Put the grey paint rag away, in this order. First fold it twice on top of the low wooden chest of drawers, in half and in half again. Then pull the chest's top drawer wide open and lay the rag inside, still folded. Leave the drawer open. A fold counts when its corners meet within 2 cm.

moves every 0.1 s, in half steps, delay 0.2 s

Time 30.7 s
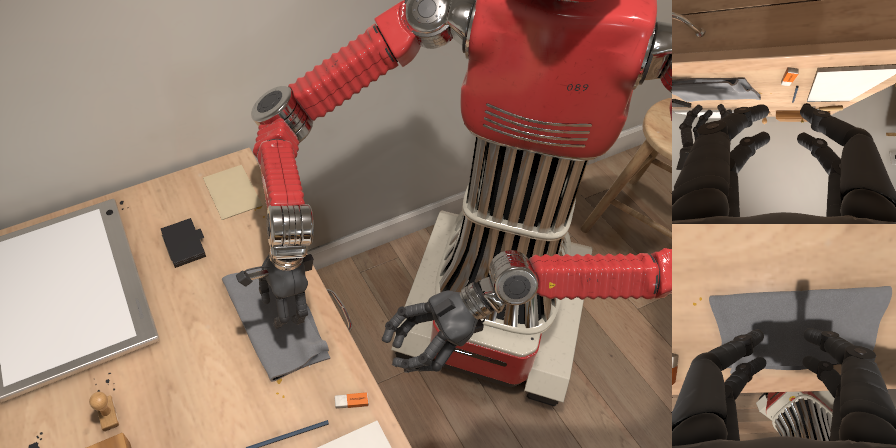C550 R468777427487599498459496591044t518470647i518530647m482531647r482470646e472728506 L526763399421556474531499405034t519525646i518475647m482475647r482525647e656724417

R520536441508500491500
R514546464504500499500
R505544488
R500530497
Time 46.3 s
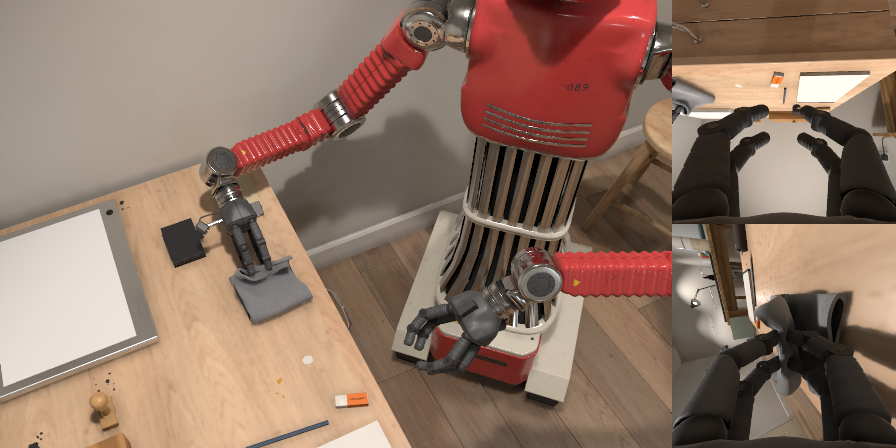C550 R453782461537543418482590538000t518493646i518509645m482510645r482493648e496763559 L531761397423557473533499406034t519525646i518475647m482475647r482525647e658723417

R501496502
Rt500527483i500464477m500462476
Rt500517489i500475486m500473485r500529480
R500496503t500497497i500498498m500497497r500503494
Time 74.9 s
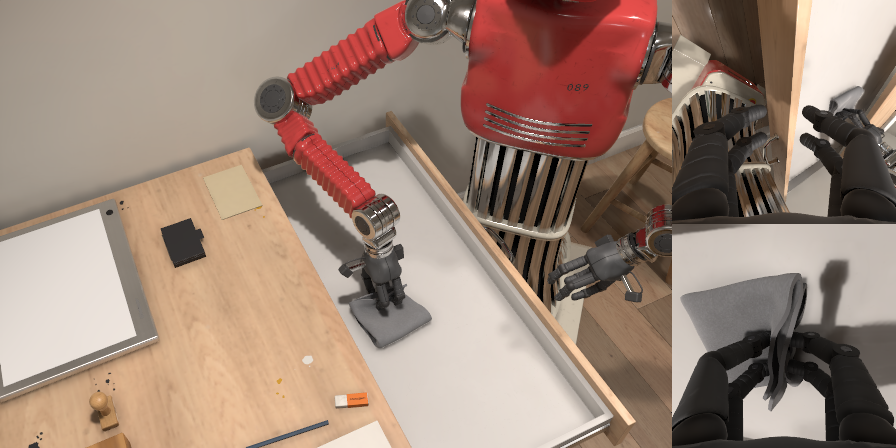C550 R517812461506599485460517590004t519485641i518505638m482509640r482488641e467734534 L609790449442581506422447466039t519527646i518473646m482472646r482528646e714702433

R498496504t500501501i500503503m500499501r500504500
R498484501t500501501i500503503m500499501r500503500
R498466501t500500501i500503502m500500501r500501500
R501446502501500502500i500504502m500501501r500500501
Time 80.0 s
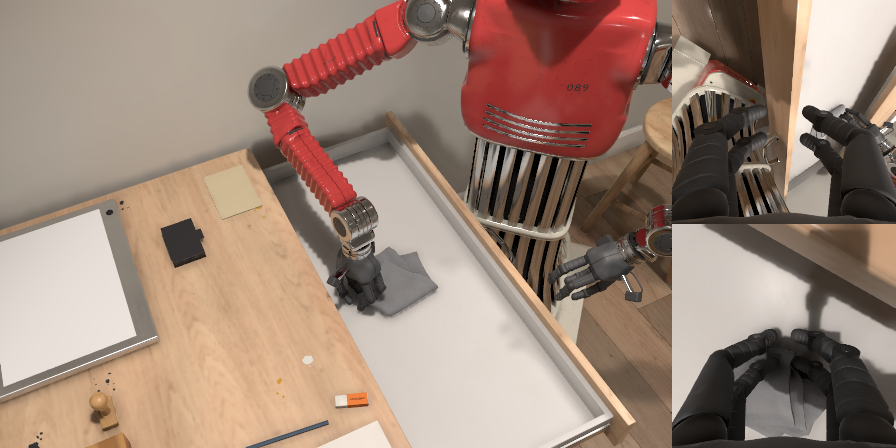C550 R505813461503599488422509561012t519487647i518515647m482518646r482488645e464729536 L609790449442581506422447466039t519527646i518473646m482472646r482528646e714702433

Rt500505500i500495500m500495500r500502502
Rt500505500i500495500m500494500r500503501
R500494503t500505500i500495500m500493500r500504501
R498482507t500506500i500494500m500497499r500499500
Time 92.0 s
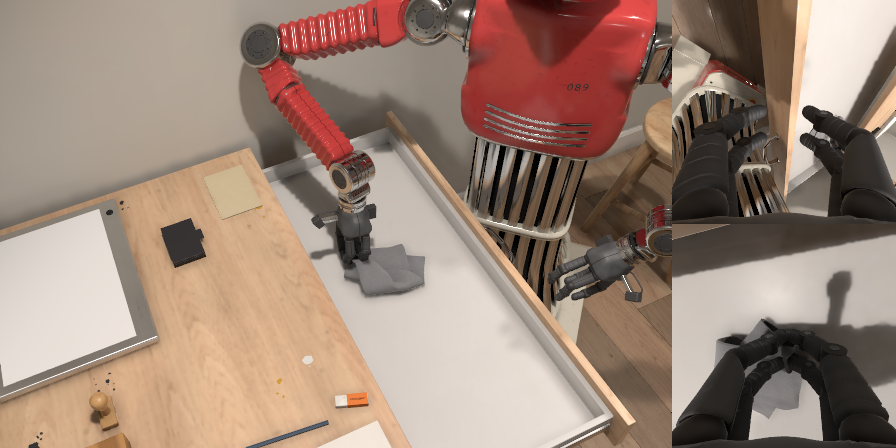C550 R501807487498599484469514594000t518498647i518507648m482510646r482495646e460715558 L609790449442581506422447466039t519527646i518473646m482472646r482528646e714702433

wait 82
R500498503t500527481i500459470m500462474r500537473
R498496504t500516489i500472481m500473484r500525484
R498496507t500492498i500499495m500498497r500499497
R497496508t500481500i500519499m500517500r500479500
R497496508t500477501i500523501m500520501r500476501
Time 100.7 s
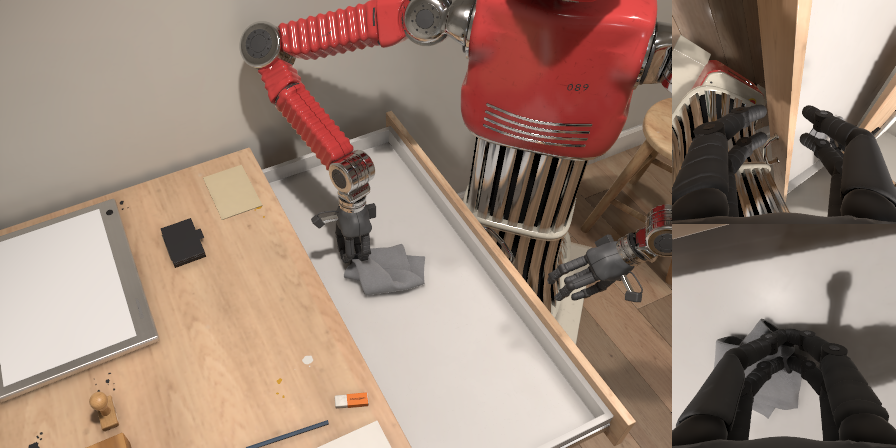C550 R501807487498599484469514594000t518498646i518507647m482510646r482494646e460715558 L609790449442581506422447466039t519527646i518473646m482472646r482528646e714702433

R497496508t500481501i500520502m500520501r500477501
R497496508m500509501r500490501
R497496508m500502500r500498500
R497496508t500499500
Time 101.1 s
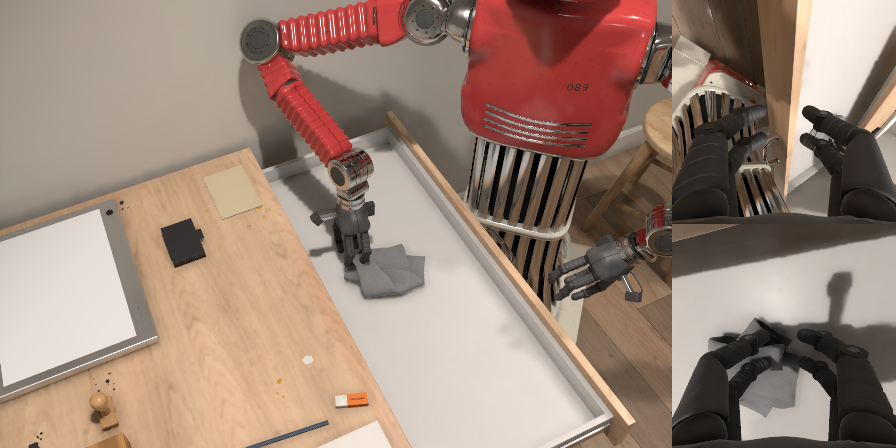C550 R500807488498599484469514594035t518474647i518525647m482527647r482473646e459713559 L609790449442581506422447466039t519527646i518473646m482472646r482528646e714702433

R498496507
R498496507
R498494507
R501488507501502502500
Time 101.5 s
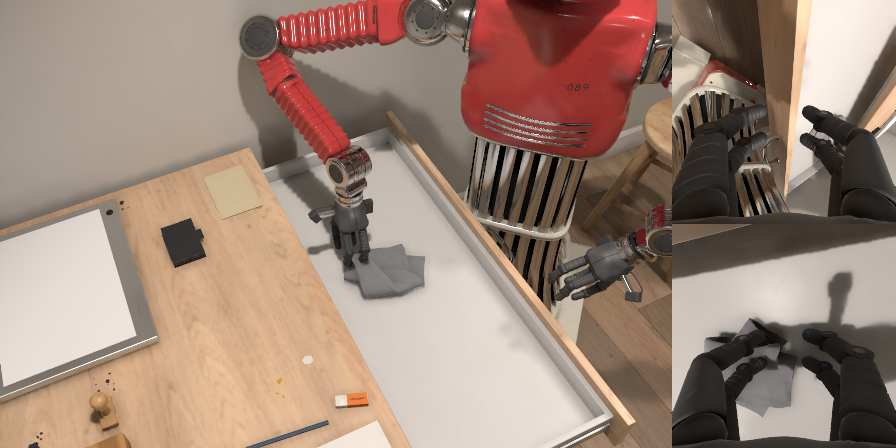C550 R500806490498599484469514594041t518471646i518529647m482529647r482471646e459711560 L609790449442581506422447466039t519527646i518473646m482472646r482528646e714702433

R502480506504504502500
R504474505504504502500
R504474505504504502500
R503484503503504500500
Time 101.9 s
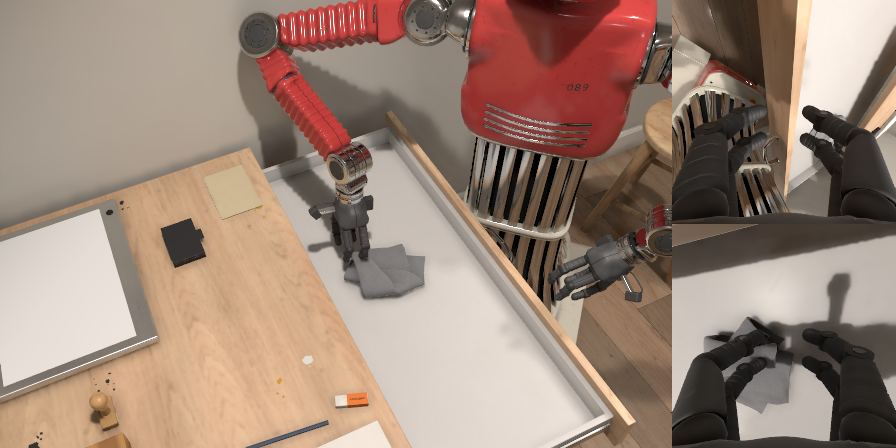C550 R500804491497599486470513595042t518471646i518529647m482529647r482471646e459710561 L609790449442581506422447466039t519527646i518473646m482472646r482528646e714702433

hold
R500498500
hold
hold
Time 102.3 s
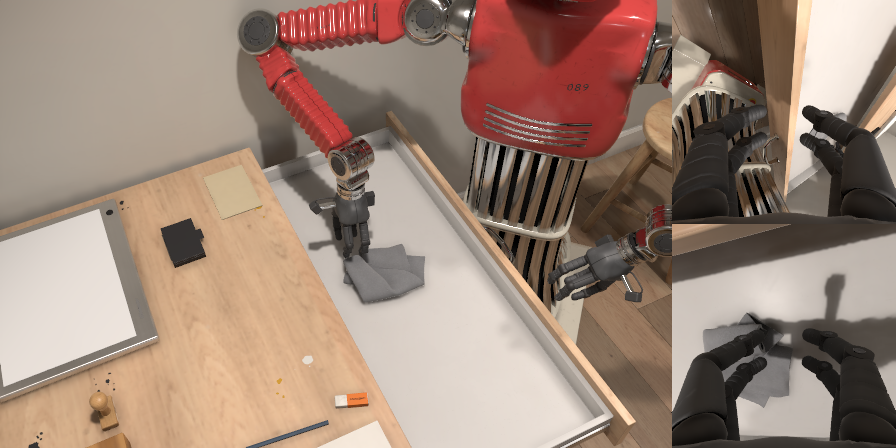C550 R500801492496599488472511595042t518471646i518529647m482529647r482471646e459710561 L609790449442581506422447466039t519527646i518473646m482472646r482528646e714702433

hold
hold
hold
hold
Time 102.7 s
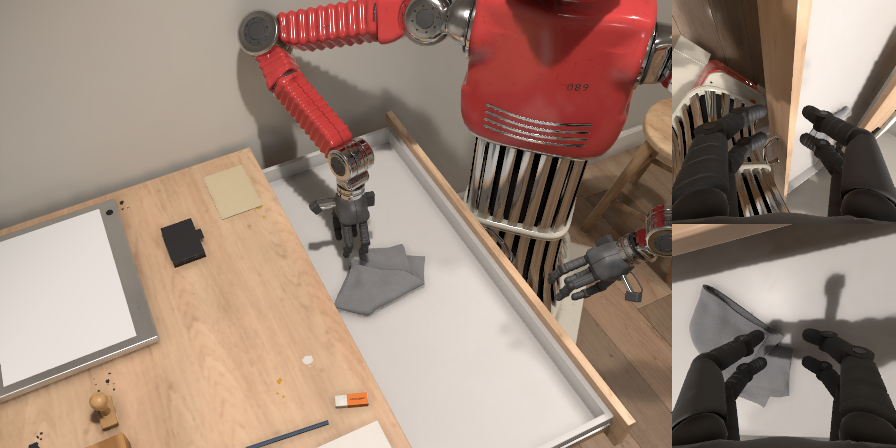C550 R500801492496599488472511595042t518471646i518529647m482529647r482471646e459710561 L609790449442581506422447466039t519527646i518473646m482472646r482528646e714702433

R511498504501516502500
R521498506501532502500
R524500506503538503500
R524500506503538503500e503526479
R525500508504540502500
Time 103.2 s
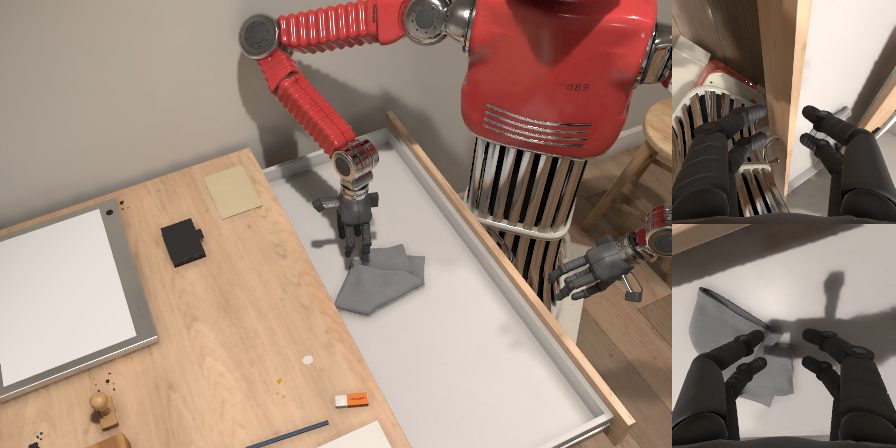C550 R503801492494599489486510598042t518471646i518529647m482529647r482471646e460713559 L609790449442581506422447466039t519527646i518473646m482472646r482528646e714702433

R524498506503540500500
R525500508504540502500
R525500508503538503500
R524500506503538503500
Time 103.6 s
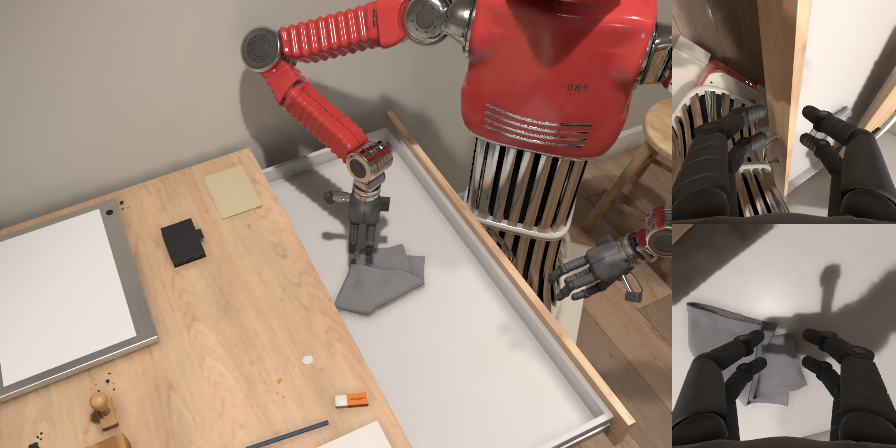C550 R507802494490599494515508599042t518471646i518529647m482529647r482471646e461719555 L609790449442581506422447466039t519527646i518473646m482472646r482528646e714702433

R522500505503538503500
R525500505504540502500
R524500506503540500500
R524500506503540500500
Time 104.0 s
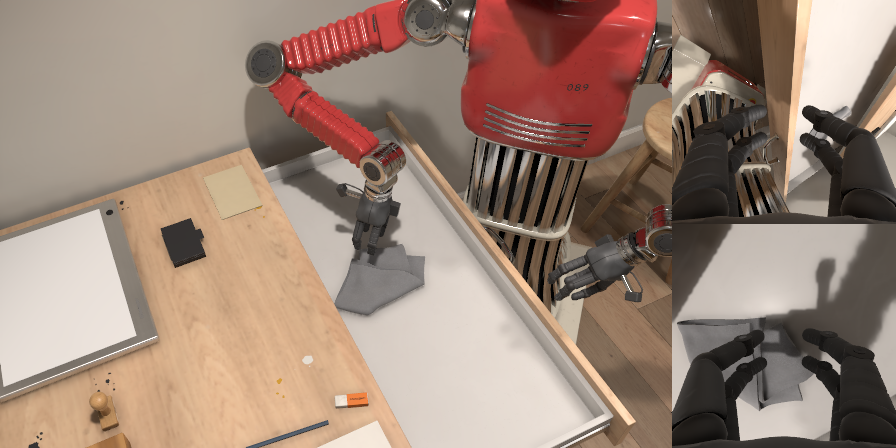C550 R512802495487599498538506592042t518471646i518529647m482529647r482471646e462725552 L609790449442581506422447466039t519527646i518473646m482472646r482528646e714702433

R525500508503538503500
R525500508503538503500
R524500506504540502500
R521500506504540502500
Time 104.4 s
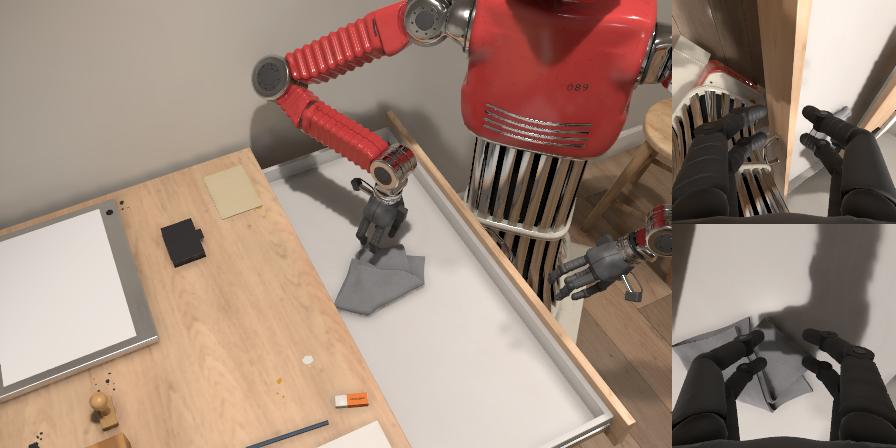C550 R517803496487599504563505578042t518471646i518529647m482529647r482471646e465731549 L609790449442581506422447466039t519527646i518473646m482472646r482528646e714702433

R522502507504540502500
R522504507503538503500
R522510507501538502500e513520494
R520520512500538500500
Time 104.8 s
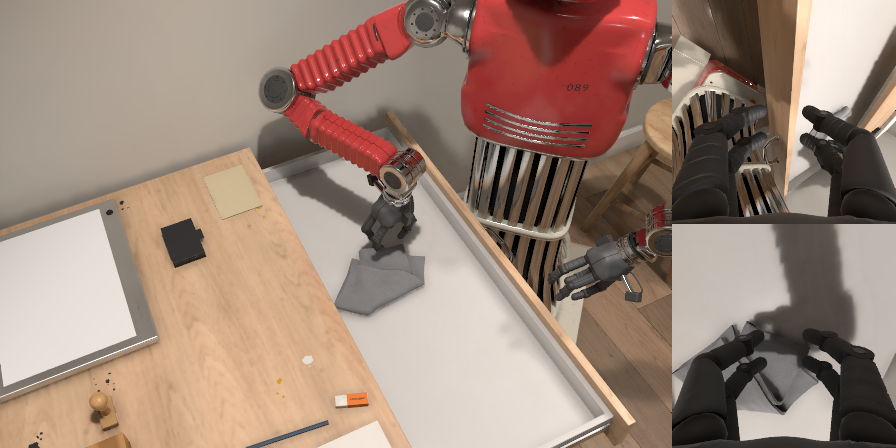C550 R521803498488599510582504557042t518471646i518529647m482529647r482471646e469737547 L609790449442581506422447466039t519527646i518473646m482472646r482528646e714702433

R517528514500538500500
R513530512500528500500
R508526506500516500500
R503524503
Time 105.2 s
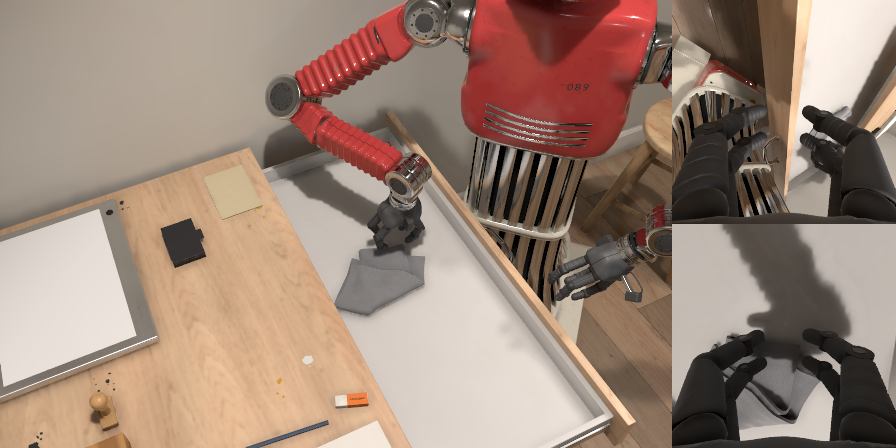C550 R525807500490599514595505532042t518471646i518529647m482529647r482471646e472742548 L609790449442581506422447466039t519527646i518473646m482472646r482528646e714702433

R501520502
R501510502
R498510501r500501501
Rr500502501
